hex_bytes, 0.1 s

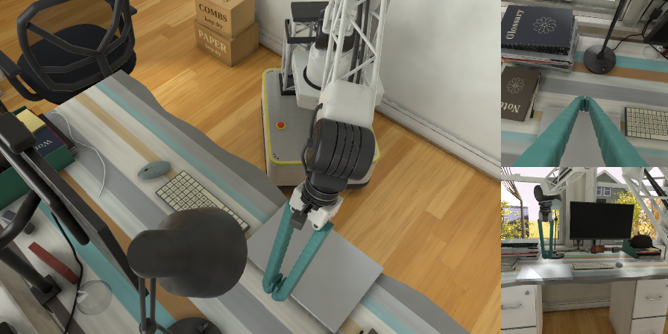R 64 895 314, -20 96 -22, -73 0 68, 0. Camera 976, 0 81 59, 100 0 0

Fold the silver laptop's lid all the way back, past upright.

7D77FF88A800800800FFA
